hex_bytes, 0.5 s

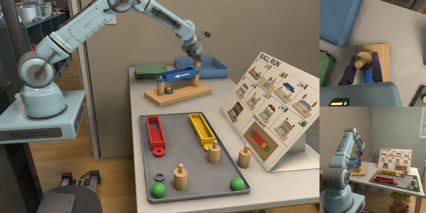R 206 318 1197, 47 79 39, 65 0 -76, 34. Base. Camera 496, 0 44 90, 100 0 0

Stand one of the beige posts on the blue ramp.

7AD80383B800800800FFF800800800
